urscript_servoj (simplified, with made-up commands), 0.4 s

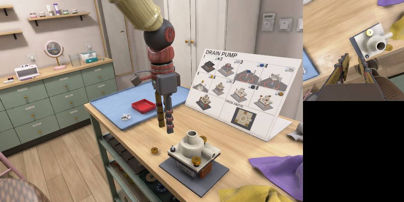R joints -2 10 33 96 0 40 26, 564 25 129, 1 0 -100, -40 -91 -1, 33. Torso joints 255. Camera 209 -385 466, 54 73 -42, 77 -63 -11
servoj([-0.0430, 0.1732, 0.5755, 1.6711, 0.0074, 0.7037, 0.4537])
rq_move(192)
set_torso([0.255])

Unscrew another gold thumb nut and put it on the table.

servoj([0.0789, 0.2414, 0.5015, 1.5472, -0.0004, 0.8407, 0.5079])
